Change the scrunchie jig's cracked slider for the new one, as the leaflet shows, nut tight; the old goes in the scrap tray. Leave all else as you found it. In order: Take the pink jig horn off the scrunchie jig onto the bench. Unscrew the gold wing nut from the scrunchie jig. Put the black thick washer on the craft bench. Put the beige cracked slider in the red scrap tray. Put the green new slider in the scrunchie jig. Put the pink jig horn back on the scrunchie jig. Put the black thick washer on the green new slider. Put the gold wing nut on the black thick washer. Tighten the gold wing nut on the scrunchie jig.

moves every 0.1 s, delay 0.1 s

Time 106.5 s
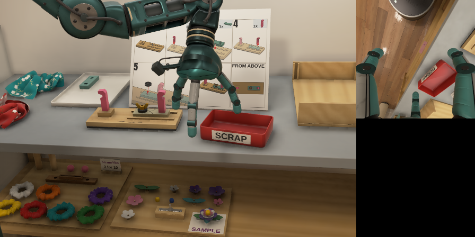C525 R506601473500600500529500596148t500416653i573542653m427542653e448541470

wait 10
R498500504500498500500t500506500i495497500m505497500
R496499508500495500500t500512500i490494500m510494500
R493499513500492500500i490494500m510494500
R491499517500490500500t500509500i491495500m509495500
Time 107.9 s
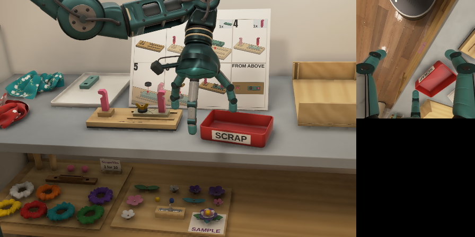C525 R505601475500600500524500597135t500424653i566538653m434538653e447541471

R490498521500487500500t500506500i491495500m509495500
R488497524500485500500t500505500i491495500m509495500
R487497526500484500500t500505500i491495500m509495500
R487498527500483500500t500507500i491495500m509495500
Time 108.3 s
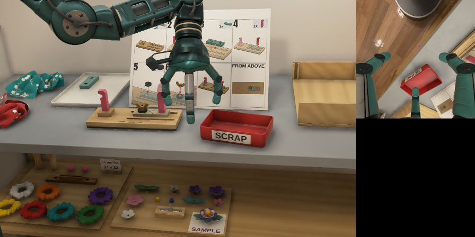C525 R500600485500600500503500600113t500433653i555532653m445532653e442545474

R487498527500483500500t500508500i490495500m510495500
R487498526500484500500t500508500i490494500m510494500
R488498526500484500500t500508500i490494500m510494500
R489497526501484500500t500508500i490494500m510494500
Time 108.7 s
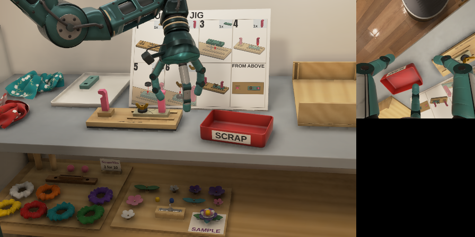C525 R494599496500600500478500597090t500442653i544526653m456526653e435547479

R488497526501484500500t500508500i490494500m510494500
R488498527500484500500t500508500i489494500m511494500
R488500528500484500500t500511500i495497500m505497500
R488501528500484500500t500512500i495497500m505497500
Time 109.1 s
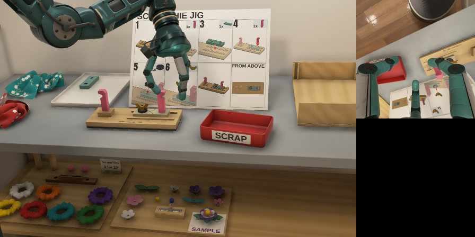C525 R489598508500600500454500589066t500451653i533519653m467519653e431548483

R489501528500484500500t500512500
R489502528500484500500t500504499i493496498m507496498
R490502525501486500500t500513496i481489493m519489493
R491501520501488500500t500502499i499499499m501499499
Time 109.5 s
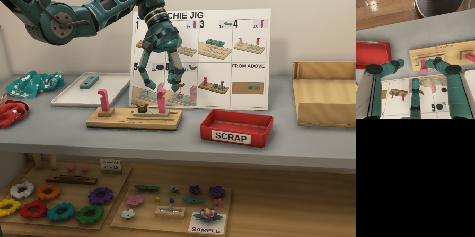C525 R484599521500600499434501575050t500463652i527516652m473516652e427548487

R494501515501491500500t500510498i492496497m508496497
R496501510500494500500t500498502i510506503m490506503
R498500505
hold
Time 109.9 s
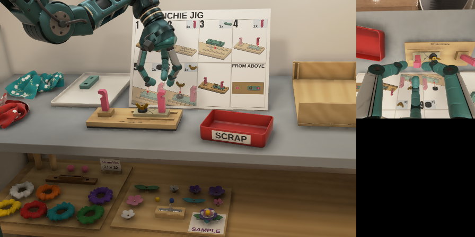C525 R482599527500600500425500567038t500470651i523513650m477513650e425548489

hold
Rt500499500
Rt500503500i498499500m502499500
R499502500t500505500i497498500m503498500
R498505501
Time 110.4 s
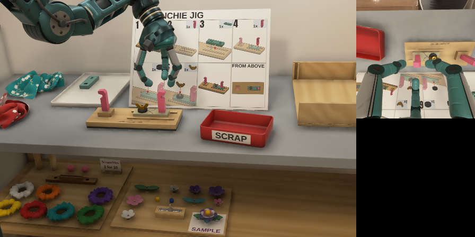C525 R482599527500600500426500567047t500468652i528516652m472516652e425548489

R498508501t500503500i497498500m503498500
R497510501500499500500t500506498i493496498m507496498
R497513501t500501500i499500500m501500500
R498515500t500504499i495497499m505497499
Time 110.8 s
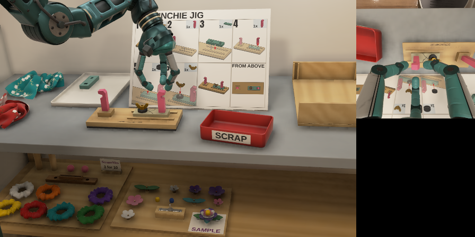C525 R481603527500600500425500566035t500475652i523513651m477513651e424548489

R499516500t500498501i502501501m498501501
R500516500
R500515500
R500515500
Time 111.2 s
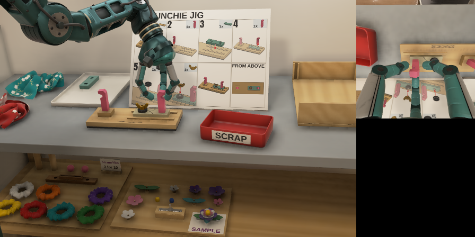C525 R480610527500600500425500566036t500474652i523513652m477513652e424549489

R500514500t500499500
R500511500
R499508500
R500506500
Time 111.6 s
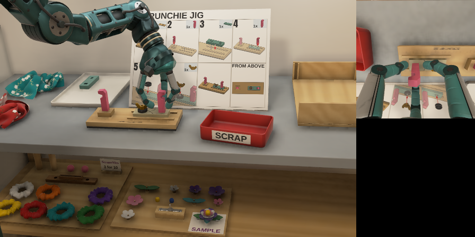C525 R480616527500600500425500566038t500473652i524514652m476514652e424548489

R500504500
hold
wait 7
Rt500505500i497498500m503498500
hold
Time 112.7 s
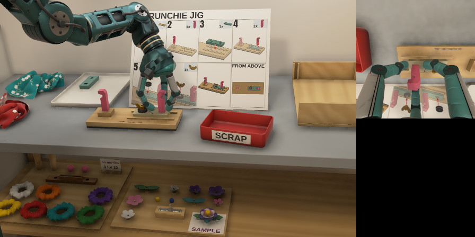C525 R480617527500600500425500566038t500473652i524514652m476514652e424548490

hold
Rt500505500i497498500m503498500
Ri497498500m503498500
Rt500504500i497498500m503498500
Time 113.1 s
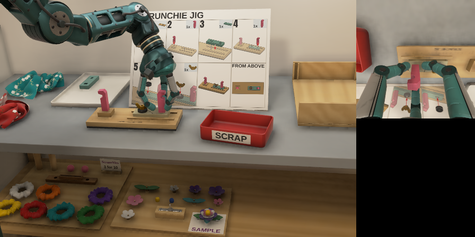C525 R480617527500600500425500566030t500478652i521512652m479512652e424548490

Rt500505500i497498500m503498500
Ri497498500m503498500
Rt500505500i497498500m503498500
Rt500505500i496498500m504498500
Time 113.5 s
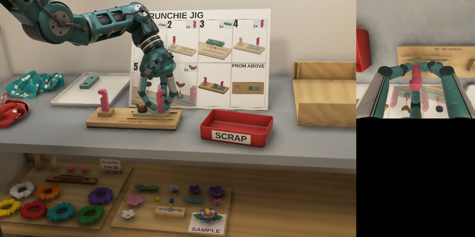C525 R480617527500600500425500566020t500484652i517510652m483510652e425548490

Rt500501500i499500500m501500500
Rt500506497i492496496m508496496
Rt500512493i484491491m516491491
Rt500517490i479488487m521488487
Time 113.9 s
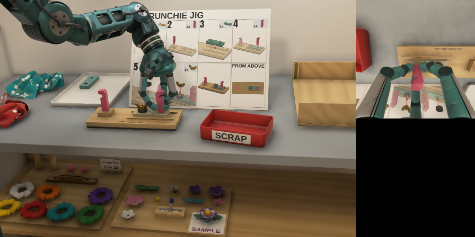C525 R480617527500600500425500566018t500485653i516509652m484509652e425548490

hold
hold
R499499500
R500498500i481489488
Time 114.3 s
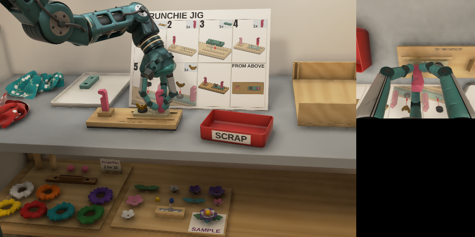C525 R480617527500600500425500566015t500487652i514508652m485509652e425548490

R500497500
R500496500
R500497500
R499497500
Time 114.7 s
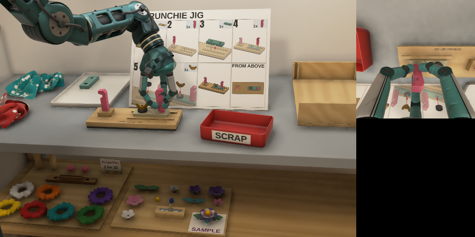C525 R480616527500600500425500566014t500488651i514508651m485509652e424548489

R499496501
R499495501t500513493i482490489m521488487
R500494501
R500493500
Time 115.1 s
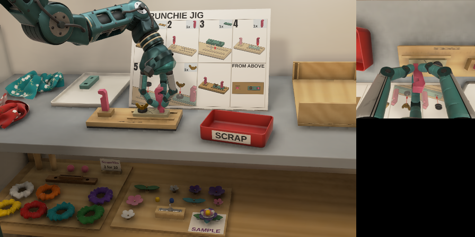C525 R480615527500600500425500566013t500488651i513507651m484509652e424548489

R500494500t500508496i485493492m519489488
R499495499t500502499i489495494m515491491
R500494500i488495494
R501495500i488495494
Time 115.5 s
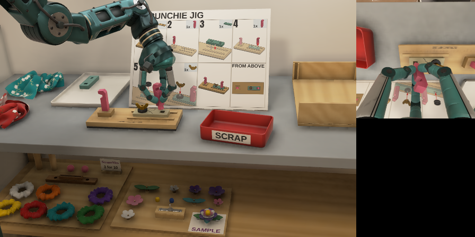C525 R480612527500600500425500566010t500492649i513507651m486508651e424548489

R500495500i488496494m516492491
R500495500i488496494m516492491
R499496500i487496494m516492491
R500496500i487496494m516492491
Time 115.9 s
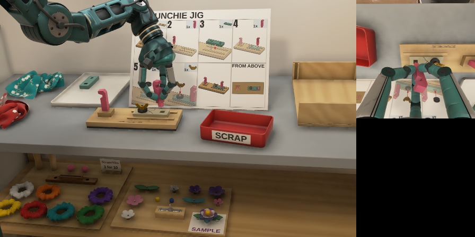C525 R480610527500600500425500566010t500491649i513507651m486508651e424549489

Ri487496493m516492490
R501499500t500502499i487497493m516492490
Ri487497493m516492490
Ri486497493m516493490
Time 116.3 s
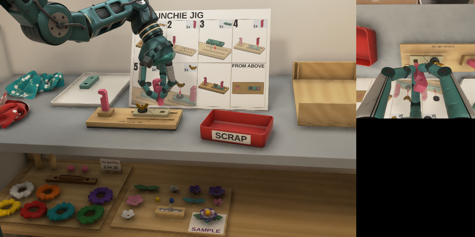C525 R480610527500600500425500566010t500491649i513508651m486508651e424549489

Ri486497493m516493491
R498498499i485497493m516493491
R494496497500498501500i485496493m517493491
R490495496500496501500i484496492m517493490
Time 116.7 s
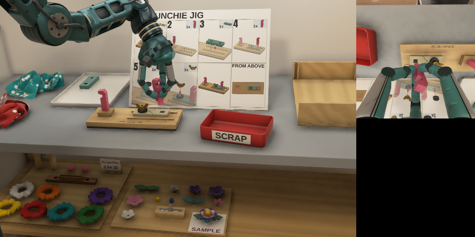C525 R480609527500600500425500566010t500491649i513508651m486508651e424549489

R485493494500494501500i484496492m518493490
R480490494500492501500i483496492m518492489
R475490494500490502500t499503499i483496492m519492489
R473491495500489502500t499504498i482495490m520492488
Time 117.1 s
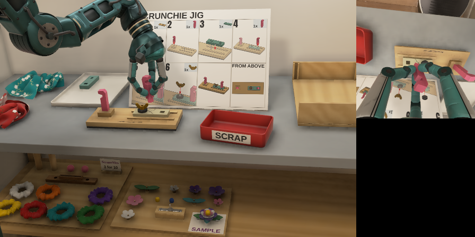C525 R473605525499600500418499558010t500491649i513508651m486508651e419553484

R471494498500489502500t499506497i480494489m522491486
R471497501500488502500i479494488m523490485
R471499502500488502500i479494488m523490485
R470500503501488502500i479494489m523491486
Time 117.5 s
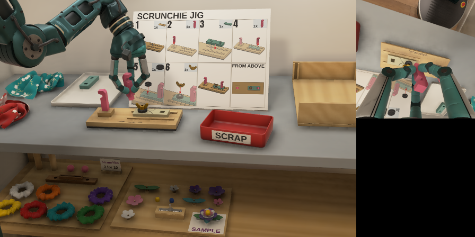C525 R460603524496600500409497542009t500492649i513508650m486508650e411557479

R470501503501488502500t499505498i479494488m522491486
R470500502500487503500i479495488m523491486
R471499502500488503500t499504498i478495488m523491486
R471500503500488502500i478495488m523491486
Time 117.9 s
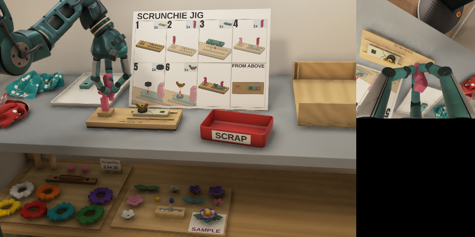C525 R446603525493600499403494524009t500492650i513507650m486508651e404560474

R471501505500488502500i478495488m523491486
R472502507500488502500i478495488m523491486
R474504509500488502500i478495488m523492486
R476506511501488503500i478495488m523492486
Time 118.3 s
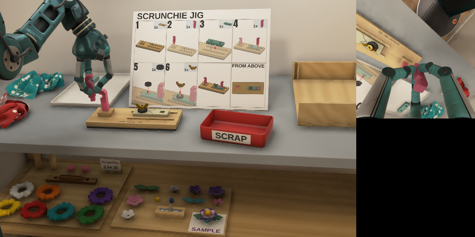C525 R434604527491600498401491506009t500492649i513507650m486508651e400561470

R477507513501488503500i478495488m523492486
R477507513500487502500i478495488m523492486
R477507513500487502500t499503499i478495488m523492486
R478507513501488502500i478495488m524492486
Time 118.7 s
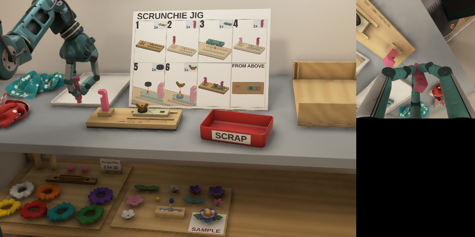C525 R423607533489599496402488487009t500492649i513507650m486508651e397561470

R479507513501488502500i477495488m524492486
R481510512501489502500i477495487m523492485
R486515509501492502500i477495487m523492485
R491519506500496501500i477496487m523492485
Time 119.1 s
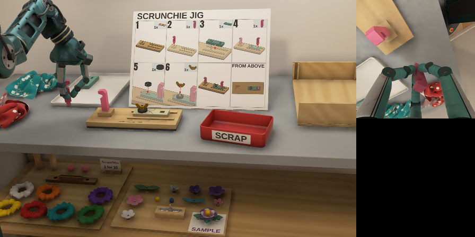C525 R414611538487599495406486470009t500492650i513507650m486508650e396561472

R495520503i477496487m523493486
R498518501i477496487m523493486
R500514500t499502499i477496488m523493486
R500509500i477496488m523493486
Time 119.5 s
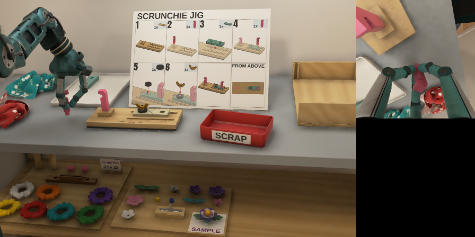C525 R412619540486599494406485468009t500492650i513507650m487508650e395561472

R500504500i477496488m523493486
R500501500i477496488m523493486
Ri477496488m523493486
Ri477496488m523493486
R500500500i477497488m523493486
R500501500500499499500i477497488m523493486
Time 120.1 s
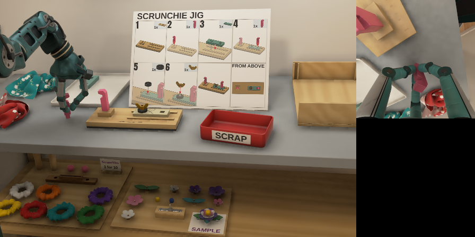C525 R412621540486599494406485468009t500491650i513507650m487508650e395561472

R500501500500499498500i477497488m523493486
R500501500499500498500t499502499i477497488m524493486
R500502500499500498500i477497488m524493486
Ri477497488m524493486
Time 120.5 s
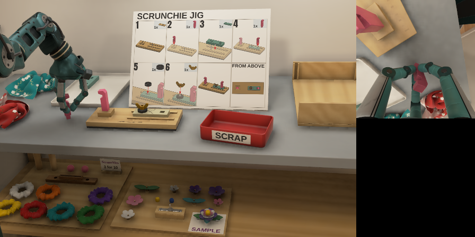C525 R413621540489599493406487468009t500491650i513507650m487508650e395561472

Rt499501499i477497488m524494486
R500501500i477497488m524494486
Ri478497488m524494486
R500501500i478497488m524494486
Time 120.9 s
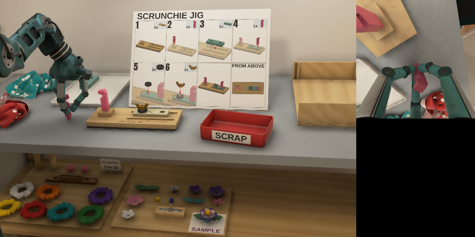C525 R413622540490599493406488467009t500491650i513507650m487508650e395561472

Rt499501500i478497488m524494486
R500501500t499501500i478497488m524494486
R500501500t499501500i478497488m524494486
R500501500i478497488m524494485
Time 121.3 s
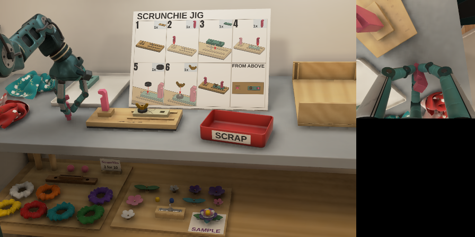C525 R413622540490599493406488467010t500491650i513507650m487508650e395561472

R500501500t499502499i478497488m524494485
R500501501t499502499i478497488m524494485
R500501500t499502499i478496488m524494486
R500501500i477496488m524494486
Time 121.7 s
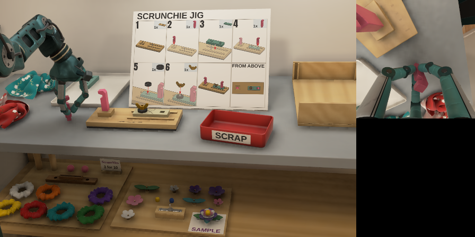C525 R413623540490599493406488467010t500491650i513508650m487508650e395561473

R500502499t499501500i477496488m524494486
Rt499501500i477496488m524494486
R500501499t499501500i477496488m524494486
R500501500t499502499i477496488m524494486
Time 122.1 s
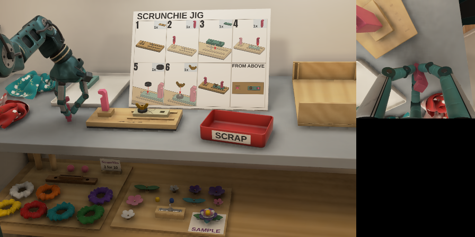C525 R413623540490599493406488467010t500491650i513508650m487508650e395561472

Rt499502499i477496488m524494486
R499501500t499502499i477496488m524494486
Rt499501499i477496488m524495486
Rt499501499i477496488m524495486
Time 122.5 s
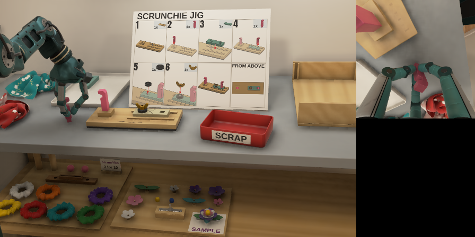C525 R412624540490599493406488467010t500491650i513508650m487508650e395561472

R500500500t499501499i477496488m524495486
Rt499502500i477496488m524495487
Rt499502500i477496488m524495487
Rt499502500i477496488m524495487
